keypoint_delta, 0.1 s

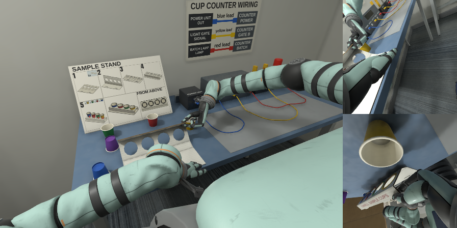R 36 361 537, -92 0 -40, 28 71 -65, 0, tips 13 35 104, 14 44 105, 6 37 53. L 38 448 314, 9 99 -8, -41 -4 -91, 25, tips 46 -87 62, 22 -120 81, 4 -129 85. Base. Camera 444, -2 51 86, 100 4 0

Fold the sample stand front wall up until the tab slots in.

R501504499502494494501497498t503525487i504478487m500500500 L500506504504498504491499478t500500500i500500500m496511511 B500500500
